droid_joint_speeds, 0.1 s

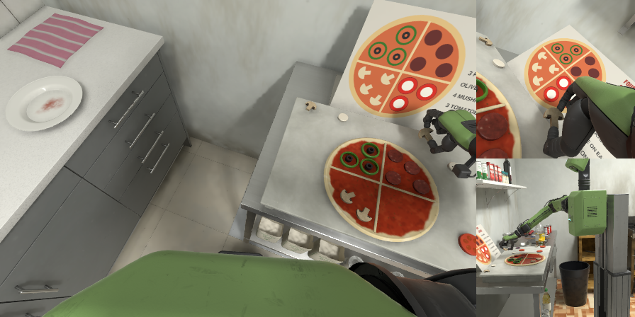R joints -33 89 99 -6 78, 493 -475 1013, 35 -7 -93, 92 18 34, 18, tips 17 23 107, 17 69 108, 6 45 65, -10 42 58. Torso joints 795. Camera 114 4 1531, 47 3 -88, 7 -100 0

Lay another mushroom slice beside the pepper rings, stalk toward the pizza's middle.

[-0.22, 0.37, -0.14, 0.73, -0.01, 0.97, 0.000, 0.000, 0.000, 0.000, 0.000, 0.000, 0.000, 0.000, 0.000, 0.000, 0.000, 0.000, 0.000]
